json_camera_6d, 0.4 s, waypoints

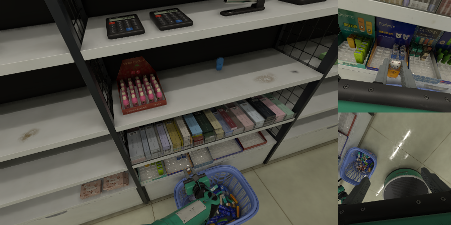R 692 35 452, 7 72 69, 88 29 -39, 110. L 97 295 842, -29 -33 90, 94 -27 20, 24. Camera 1234, -7 -72 -69
{"right": {"position": [0.692, 0.035, 0.452], "rotation": [0.477, -0.631, 0.612, 0.876, 0.288, -0.386], "gripper": 0.110}, "left": {"position": [0.097, 0.295, 0.842], "rotation": [-0.179, -0.904, -0.388, 0.941, -0.272, 0.201], "gripper": 0.024}}

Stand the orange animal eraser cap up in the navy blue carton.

{"right": {"position": [0.692, 0.035, 0.453], "rotation": [0.477, -0.631, 0.612, 0.876, 0.289, -0.385], "gripper": 0.110}, "left": {"position": [0.046, 0.310, 0.923], "rotation": [-0.180, -0.928, -0.326, 0.960, -0.239, 0.150], "gripper": 0.019}}
